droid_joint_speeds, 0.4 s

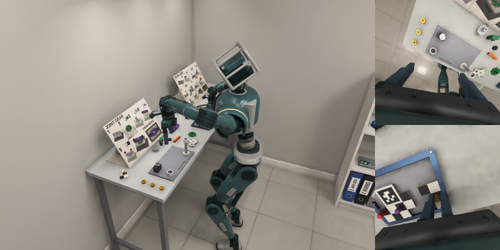R joints 76 108 -103 137 -107 69 52, 222 -401 28, 0 0 -100, -35 -94 0, 15. L joints -25 127 37 116 123 -81 43, 376 277 265, 0 0 -100, 0 -100 0, 110. Torso joints 410. Base. Camera 11 1468 1096, 18 -83 -52, -98 -20 -3

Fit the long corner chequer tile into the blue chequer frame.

[0.02, 0.02, 0.03, 0.02, 0.03, 0.04, -0.01, 0.74, 0.00, 0.00, 0.00, 0.00, 0.00, 0.00, 0.00, 0.00, 0.000, 0.000, 0.000, 0.000]
